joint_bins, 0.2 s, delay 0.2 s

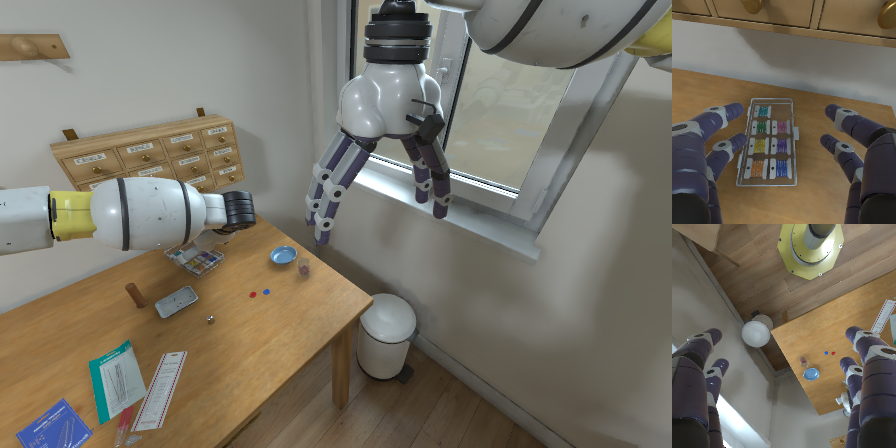R joints 122 32 -89 105 -59 99 156, 549 -158 380, 0 0 -100, -17 99 0, 202, tips 29 -117 235, 29 116 235, -29 116 235, -29 -116 235. L joints 99 21 -114 86 -129 91 28, 933 332 77, 54 58 -61, 74 -68 1, 135, tips 29 81 235, 29 -80 235, -29 -81 235, -29 80 235. Torso joints 506. Camera 158 -15 647, 80 -13 -59, -17 -99 0

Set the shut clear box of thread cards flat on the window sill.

128 128 128 128 128 128 128 255 128 128 128 128 128 128 128 128 128 128 128 128 125 129 126 130 125 127 131 172 128 128 128 128 128 128 128 128 128 128 128 128 128
